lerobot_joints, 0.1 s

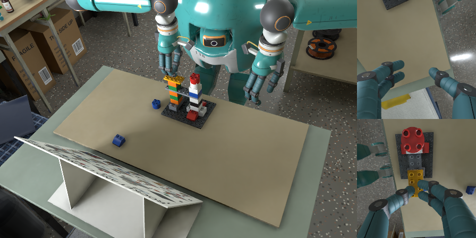R joints 129 54 -72 117 111 -92 99, 388 -47 177, 0 0 -100, 99 -11 0, 4, tips 0 -12 146, 12 10 146, -12 10 147. L joints 129 87 -78 116 114 -96 29, 435 248 203, 0 0 -100, -87 50 0, 43, tips 0 31 145, 12 -29 147, -12 -29 147. Torso joints 379. Base. Camera 1056 305 784, -59 -31 -75, -38 92 -8
{"right_j1.pos": 128.6, "right_j2.pos": 54.3, "right_j3.pos": -71.7, "right_j4.pos": 117.1, "right_j5.pos": 111.0, "right_j6.pos": -92.3, "right_j7.pos": 98.9, "right_grip.pos": 4, "right_thumb_x.pos": 0.0, "right_thumb_y.pos": -11.5, "right_thumb_z.pos": 145.6, "right_index_x.pos": 11.5, "right_index_y.pos": 9.9, "right_index_z.pos": 146.3, "right_middle_x.pos": -11.5, "right_middle_y.pos": 10.1, "right_middle_z.pos": 147.1, "left_j1.pos": 128.5, "left_j2.pos": 87.0, "left_j3.pos": -78.2, "left_j4.pos": 115.9, "left_j5.pos": 113.5, "left_j6.pos": -96.2, "left_j7.pos": 28.8, "left_grip.pos": 34, "left_thumb_x.pos": 0.0, "left_thumb_y.pos": 30.8, "left_thumb_z.pos": 145.3, "left_index_x.pos": 11.5, "left_index_y.pos": -29.5, "left_index_z.pos": 146.5, "left_middle_x.pos": -11.5, "left_middle_y.pos": -29.2, "left_middle_z.pos": 146.8, "t1.pos": 379.4, "forward.pos": 0.0, "left.pos": 0.0, "turn_left.pos": 0.0}

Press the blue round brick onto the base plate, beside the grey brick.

{"right_j1.pos": 128.7, "right_j2.pos": 54.4, "right_j3.pos": -71.6, "right_j4.pos": 117.0, "right_j5.pos": 111.3, "right_j6.pos": -92.5, "right_j7.pos": 98.9, "right_grip.pos": 4, "right_thumb_x.pos": 0.0, "right_thumb_y.pos": -11.4, "right_thumb_z.pos": 145.8, "right_index_x.pos": 11.5, "right_index_y.pos": 10.1, "right_index_z.pos": 146.9, "right_middle_x.pos": -11.5, "right_middle_y.pos": 10.1, "right_middle_z.pos": 147.0, "left_j1.pos": 128.5, "left_j2.pos": 87.0, "left_j3.pos": -78.2, "left_j4.pos": 115.9, "left_j5.pos": 113.5, "left_j6.pos": -96.2, "left_j7.pos": 28.8, "left_grip.pos": 34, "left_thumb_x.pos": 0.0, "left_thumb_y.pos": 31.0, "left_thumb_z.pos": 145.3, "left_index_x.pos": 11.5, "left_index_y.pos": -29.1, "left_index_z.pos": 146.4, "left_middle_x.pos": -11.5, "left_middle_y.pos": -29.3, "left_middle_z.pos": 146.7, "t1.pos": 379.4, "forward.pos": 0.2, "left.pos": 0.0, "turn_left.pos": 0.0}
